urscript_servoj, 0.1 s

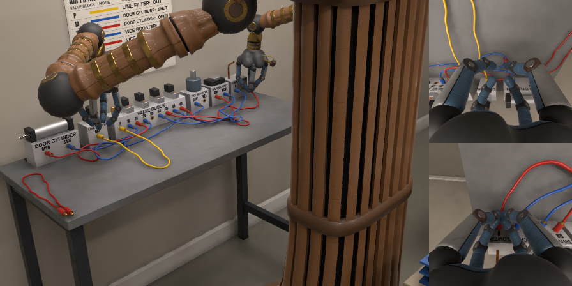R joints 61 79 -106 80 79 -65 -27, 746 -491 48, 13 1 -99, 64 76 9, 1, tips 0 -8 178, 10 5 178, 0 13 174, -11 -2 174. L joints 60 66 -88 109 65 -98 1, 649 305 149, 5 0 -100, -71 70 -3, 33, tips 0 26 179, 26 0 179, 0 -27 179, -27 0 179. Torso joints 384. Base. Camera -836 1108 766, 69 -60 -40, -67 -74 -4
servoj([1.0591, 1.3745, -1.8553, 1.3888, 1.3801, -1.1346, -0.4733]) # right
rq_move(254) # right
set_thumb([0.000, -0.008, 0.178]) # right
set_index([0.010, 0.005, 0.178]) # right
set_middle([0.000, 0.013, 0.174]) # right
set_ring([-0.011, -0.002, 0.174]) # right
servoj([1.0472, 1.1468, -1.5279, 1.8961, 1.1397, -1.7059, 0.0215]) # left
rq_move(212) # left
set_thumb([0.000, 0.026, 0.179]) # left
set_index([0.026, 0.000, 0.179]) # left
set_middle([0.000, -0.027, 0.179]) # left
set_ring([-0.027, 0.000, 0.179]) # left
set_torso([0.384])
set_base([0.000, 0.000, 0.0000])

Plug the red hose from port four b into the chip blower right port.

servoj([1.0557, 1.3746, -1.8497, 1.3820, 1.3754, -1.1247, -0.4732]) # right
rq_move(255) # right
set_thumb([0.000, 0.013, 0.164]) # right
set_index([-0.020, 0.000, 0.157]) # right
set_middle([0.000, -0.007, 0.161]) # right
set_ring([0.009, 0.000, 0.161]) # right
servoj([1.0458, 1.1466, -1.5280, 1.8930, 1.1396, -1.7051, 0.0202]) # left
set_thumb([0.000, 0.025, 0.179]) # left
